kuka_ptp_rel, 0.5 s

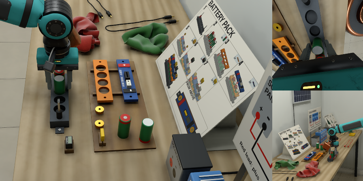R joints -4 -5 114 1 70 -89, 591 39 53, 0 2 -100, -100 -4 0, 46. Camera 648 -741 719, 17 74 -65, 99 -13 11

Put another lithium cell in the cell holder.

PTP_REL {A1 2.61, A2 1.46, A3 -9.02, A4 -0.52, A5 7.82, A6 -3.87}
